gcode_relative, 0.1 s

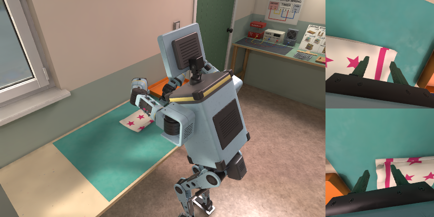R 458 -88 60, 28 5 -96, -18 98 0, 60. L 616 -39 71, 8 -7 -99, -1 -100 7, 59. Base. Camera -518 945 1091, 56 -59 -58, -74 -67 -2

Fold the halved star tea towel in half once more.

T2 G91 G1 X0.0 Y0.0 Z0.0 A0.0 B0.0 C0.0 S55.2
